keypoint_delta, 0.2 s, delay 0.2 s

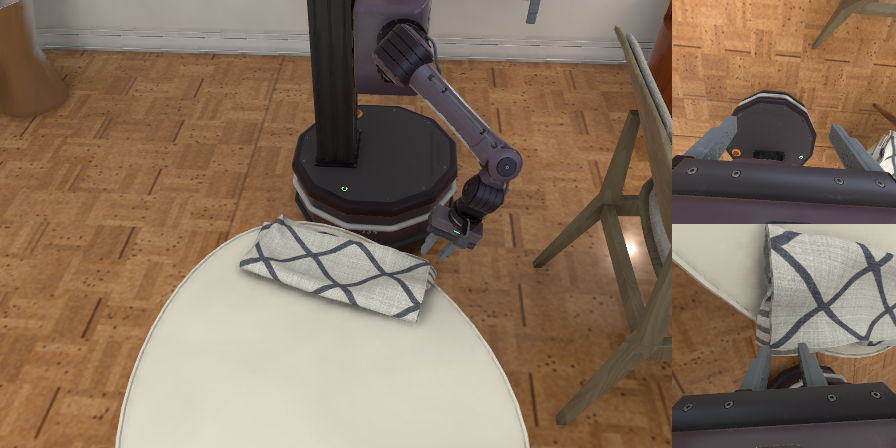R 185 1056 937, -40 91 7, -90 -41 16, 32. L 444 724 1433, 0 100 0, -11 0 -99, 110. Camera 1489, -2 71 70, 100 3 0

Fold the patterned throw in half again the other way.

R479475489540506493534522494 L500500500500500500500500500
